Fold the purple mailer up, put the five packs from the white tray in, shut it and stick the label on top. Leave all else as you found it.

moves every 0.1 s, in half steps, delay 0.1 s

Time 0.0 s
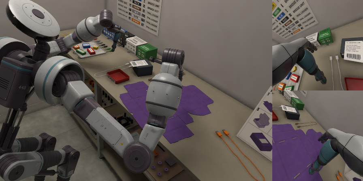C535 R558665497500600500550500587119t521487652i530630654m506630655e518694403 L480672628499600500451499413119t521514652i530370654m506370654e376681633

hold
R500496500 L500496500
R500488500e501494506 L500486500e498484500
R500476498e503486507 L500472498e497472496
R500464498e502474508 L500460498e499462494
R498454498e503464507 L500454498e500462492
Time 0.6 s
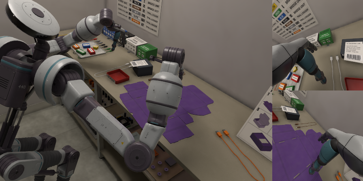C535 R558663497500600500550500587119t521487652i530630654m506630655e518693404 L480669628499600500451500413119t521514652i530370654m506370654e375678632

R500444500e508454509 L500444500e504454491
R500442502500500500500e508452509 L500442500502500500500e504454491
R500446502e505454507 L500446500e502456491
R500452500e503458504 L500452500e500458492
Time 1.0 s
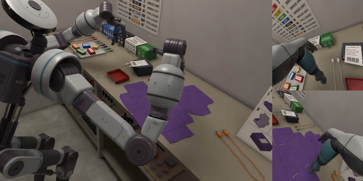C535 R558652497500600500550500587119t521487652i530630654m506630655e519684406 L480658628499600500451500413119t521514652i530370654m506370654e376669631

R500454500e502458502 L500454500e500458492
R500452500e503458504 L500454500e500458492
R500452500e503456504 L500452500e500456492
R500452500e501458504 L500452500e500458492
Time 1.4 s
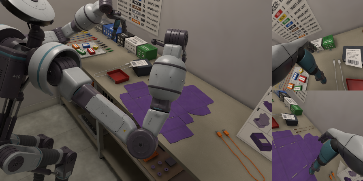C535 R558642497500600500550500587119t521487652i530630654m506630655e520675406 L479649628499600501451500413119t521514652i530370654m506370654e377661629

R500452500502500500500e500458502 L500450500e502458491
R500452500e502458502 L500452500e502458491
R500458500e500460502 L500456500e500462492
R500458500e501460504 L500458500e500464490
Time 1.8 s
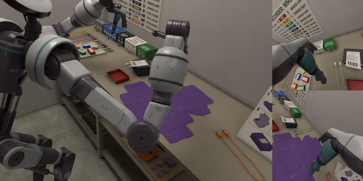C535 R558633497500600501550499587119t521487652i530630654m506630655e520666407 L479639628499600501451500413119t521514652i530370654m506370654e377652627

R500454500e501458504 L500456500e502462487
R498454500e501456504 L500456500e501462485
R498452502e501454504 L500452500e503462483
R500454502e501456504 L500454500e504466481
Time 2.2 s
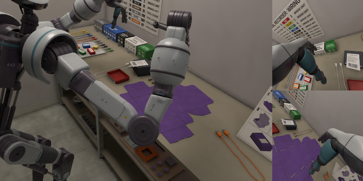C535 R558624497500600501550499587119t521487652i530630654m506630655e521658408 L479630628499600501451500413119t521514652i530370654m506370654e377644625

R500460502e499460504 L500460500e502470479
R500472500498500500500e494468501 L500476500e498474478
R500484502e494480501 L500488502e497486482
R502496502e496494503 L500502502498500500500
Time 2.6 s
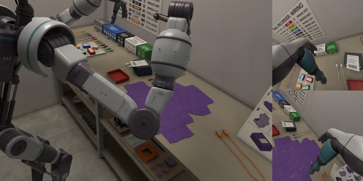C535 R558616497500600500550500587119t521487652i530630654m506630655e520650408 L479622628499600501451500413119t521514652i530370654m506370654e378638621

hold
hold
hold
hold
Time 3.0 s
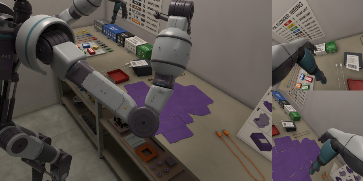C535 R559616497500600500550500587119t521487652i530630654m506630655e520649409 L480623628499600499451499413119t521514652i530370654m506370654e377638619

R498498498
B499499499
B496495496
B491491491
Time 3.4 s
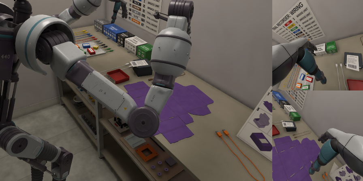C535 R558615497500600500550500587119t521487652i530630654m506630655e520649409 L480622628499600500451499413119t521514652i530370654m506370654e378638619

B486486486
B481481482
B477476478
B474472474
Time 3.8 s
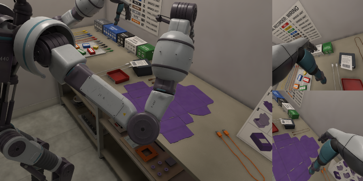C535 R561615484500600500553500585119t521487652i530630654m506630655e519649397 L487623618499600499448499415119t521514652i530370654m506370654e384638612

B470469471
B467467469
B465465466
B463463464
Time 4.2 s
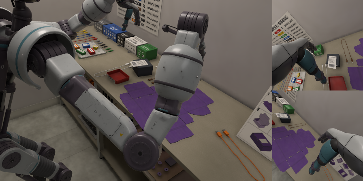C535 R566616453500600500559500581119t521487652i530630654m506630655e517649369 L502623592499600499441499419119t521514652i530370654m506370654e400638595

B461461463
B461460463
B461461462
B461461462
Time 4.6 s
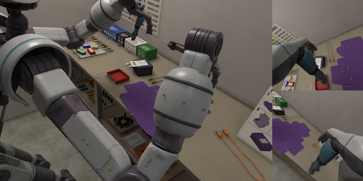C535 R568615412500600500567500574119t521487652i530630654m506630655e511649334 L519622557499600500433499425119t521514652i530370654m506370654e417638570

B462463464
B465464466
B467467468
B470469470
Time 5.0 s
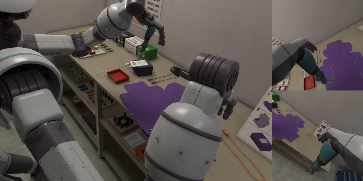C535 R565615371500600500574500567119t521487652i530630654m506630655e501649299 L531622520499600500426499433119t521514652i530370654m506370654e432638544

B473473474
B477476478
B481481482
B486485486
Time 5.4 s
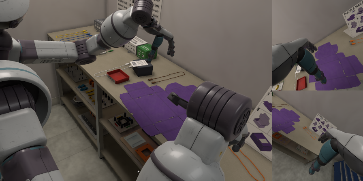C535 R561615341500600500579500561119t521487652i530630654m506630655e492649275 L539622492499600500421499438119t521514652i530370654m506370654e441638524

B491490490
hold
hold
L501502506
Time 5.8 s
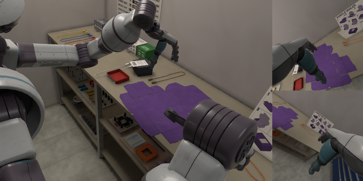C535 R559615329500600500581500559119t521487652i530630654m506630655e488649265 L541622481499600500419500441119t521514652i530370654m506370654e444638516

hold
hold
hold
hold
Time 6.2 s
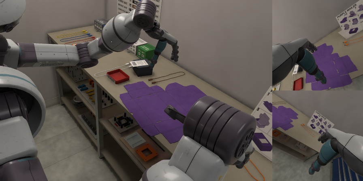C535 R559615331500600500581500559119t521487652i530630654m506630655e488649266 L541622483499600500420499441119t521514652i530370654m506370654e444638516

hold
hold
hold
hold
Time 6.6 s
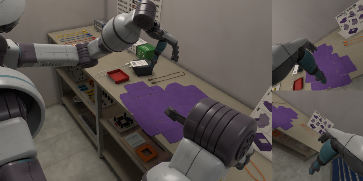C535 R559615330500600500581500559119t521487652i530630654m506630655e488649265 L541622482499600500420499441119t521514652i530370654m506370654e444638516

R505518534t500502501i500498501m500498500e490478482 L499504504t500498501i500502501m500502500e492496510
R507536570498502502500t500505501i500494501m500494500e492466477 L497512515t500495501i500506501m500506500e482492522
R509552598498504502500t500509501i500491501m500491500e503462483 L494522532500502500500t500491501i500509501m500509500e466482543
R513554610500504502500t500510501i500490500m500489500 L491532547498504502500t500490501i500510500m500511500e451472561
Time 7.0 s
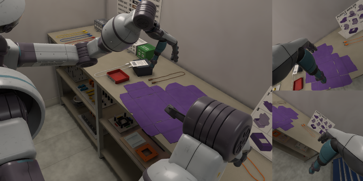C535 R560619336499600499581501559118t521489653i530627654m506628654e487645263 L541623483499600500420500441118t522511653i530373654m506372654e443637518

R514558613500504502500t500511500i500491500m500489500 L486546566496504503500t500489500i500509500m500511500e433468574
R513554611500504502500t500511500i500490500m500489500 L484552576496504503500t500489500i500510500m500511500e429488565
R512556612500504502500t500511500i500490500m500489500 L481560583496504503500t500489500i500510500m500511500e430516550
R511554610t500510500i500489500m500489500 L483562581496504503500t500489500i500511500m500511500e438532537
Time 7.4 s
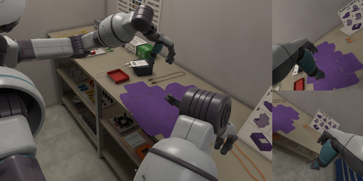C535 R562629358497600498583504556092t522502653i530614655m506614654e491635262 L538631495497600500418498443091t522498653i530386655m506386654e431632530

R513550597500502500500i500497500m500498500 L484554576496504501500t500489500i500511500m500511500
R510544584500504502500t500499500m500499500 L486548566498504500500t500490500i500511500m500511500
R510538573t499500500i500499500m500498500 L487542560498504500500t500490500i500510500m500511500
R508538572t500503500m500498500e531350535 L488542555t500492500i500505500m500505500
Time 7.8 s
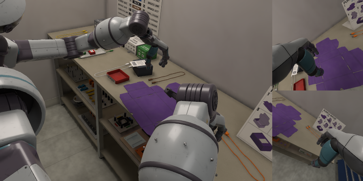C535 R565640377495600496584506554075t522511653i530606655m506607654e498608262 L535642510496600498416495445065t522485653i530400655m506399654e420638537

R508538572502502500500t501515499i500491499m500495499e537370552 L487542558498502502500t500498500i500504500m500504500
R509542580502504502500t501500500i500499500m500499500e546384570 L489542559498504502500t500498500
R514548591502504502500t500502500i500498500m500498500 L487550570498504502500i500503500
R516552601500504502500t499494500i500503500m500500501 L485558580498504502500t500493499i500506499m500503499
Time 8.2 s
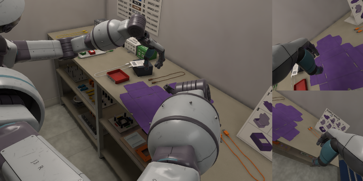C535 R566647392495600496585507553063t522519653i530600654m506603654e506578272 L532651521494600497415493447052t522479653i530406655m506406654e412641539

R515556609500504502500i500501500 L482564585498504502500t500499500i500501500m500501500e455532511
R515556611500504502500 L482562587498506502500i500498500m500499500e459532508
R515558609500504502500 L482562587e459526508
R515556609500504502500 L483558583498504500500m500499500e461514510
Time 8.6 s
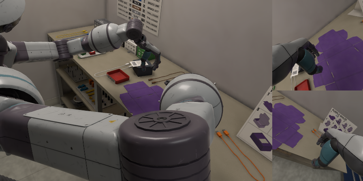C535 R569658413492600495586509550070t521513653i530603655m506603655e519561298 L529663537492600496414491450047t522476653i530409655m506408654e404646542

R515556609500504500500 L483558581498504502500
R515556611500504500500 L483558579498504502500
R515556611500504500500e541520627 L487550568500504500500
R515554609500504502500e543556604 L488540555500504500500
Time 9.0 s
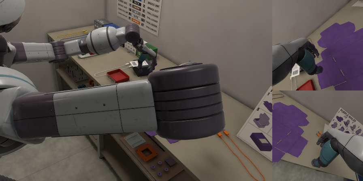C535 R571669435490599494587511548070t521513653i530603655m506603655e529557326 L525674553490599495412488453050t522477653i530407655m506407654e398649543

R514552601500504502500e540576580 L493528536
R514544585502504500500e529564568 L496514521
R510528549e515534546 L499504506500500500500
R504510520e506514519 L498500502
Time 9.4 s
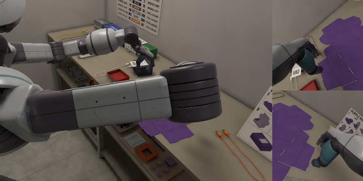C535 R573680455488599494588513546070t521513653i530603655m506603655e536568345 L523681562489599494412488455050t522477653i530407655m506407654e395650544

hold
hold
R500502498500500500500
hold
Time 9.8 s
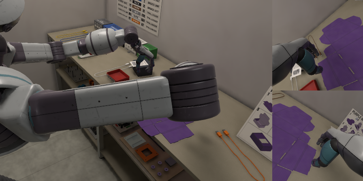C535 R574681458489599495588512545070t521513653i530603655m506603655e537570347 L523681562489599494412488455050t522477653i530407655m506407654e395650543

hold
L500500500
L500500500
hold
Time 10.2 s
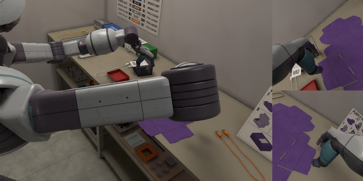C535 R574681458489599494588512545070t521513653i530603655m506603655e537570347 L523681563489599494412488455050t522477653i530407655m506407654e395650543

hold
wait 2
R502498498
R505494493500500498500
R508490486497500496500
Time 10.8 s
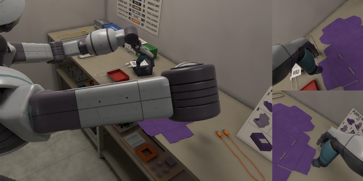C535 R574681458489599494588512545070t521513653i530603655m506603655e537570347 L523681563489599494412488455050t522477653i530407655m506407654e395650543

R511488482497500496500
R516484479495500495500
R519480472495502495500
R520476468495502493500
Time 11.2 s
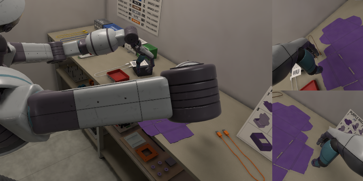C535 R576679454492599493589511545070t521513653i530603655m506603655e536568344 L523681563489599494412488455050t522477653i530407655m506407654e395650543

R521474463495500493500
R525470459492500491500
R527466452492502489500
R529464448490502490500
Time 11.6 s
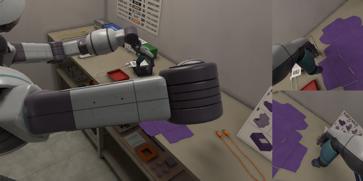C535 R581673447497599489589508544070t521513653i530603655m506603655e534565340 L523681563489599494412488455050t522477653i530407655m506407654e395650543

R530460443490502490500e484470469
R529458437490502490500
R528456433489502488500
R527454430488502488500
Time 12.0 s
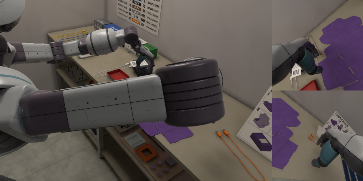C535 R587665435504598483590504543070t521513653i530603655m506603655e531560332 L523681563489599494412488455050t522477653i530407655m506407654e395650543

R528452425486504489500
R528450421486504489500
R525450418486504489500e472472452
R520448417486504489500
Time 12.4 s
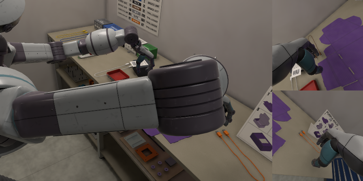C535 R593656420512596474591500540070t521513653i530603655m506603655e527556322 L523681563489599494412488455050t522477653i530407655m506407654e395650543

R518446413486506489500
R515448411486506489500
R513452410486506489500
R511452410486506489500
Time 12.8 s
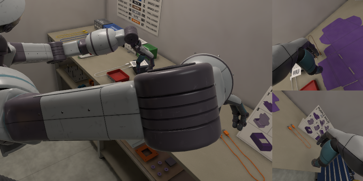C535 R598645402518592466593496538070t521513653i530603655m506603655e521552311 L523681563489599494412488455050t522477653i530407655m506407654e395650544

R505454409484508491500
R502454408484508491500e465492446
R499458411486508492500
R497460411488508492500
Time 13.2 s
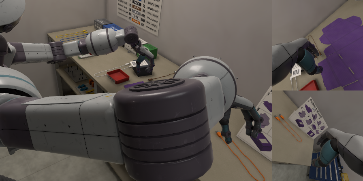C535 R599635383523587456594492534070t521513653i530603655m506603655e515552299 L523681563489599494412488455050t522477653i530407655m506407654e395650543

R495466411489510494500
R495472411491512496500
R494476416493514497500
R493482420496514499500e470524449
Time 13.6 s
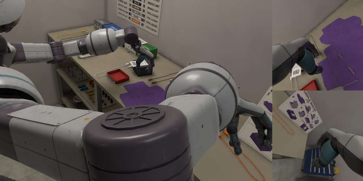C535 R599628365524583449595490528070t521513653i530603655m506603655e507555286 L523681563489599494412488455050t522477653i530407655m506407654e395650543

R491488424498514500500e470528451
R490494427502516500500e472536452
R491500432502516502500e477544454
R490504439505514503500e480548459 L502498500
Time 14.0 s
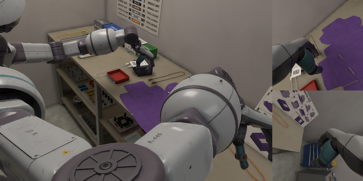C535 R597625349519583447598489519070t521513653i530603655m506603655e501562275 L523681563489599494412488455050t522477653i530407655m506407654e395650544

R490512447505514505500e483550463
R489516455505512505500e486552468
R489518463505510505500e491558473
R488520472507510505500e494558479
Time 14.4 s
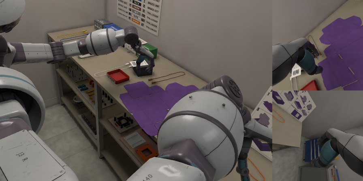C535 R594627338512585449599491510070t521513653i530603655m506603655e498573266 L523681563489599494412488455050t522477653i530407655m506407654e395650543

R488522480507510507500e496562480
R487524486507508507500e500558488
R489524494505506507500e505560493
R490524502505504507500e507562497
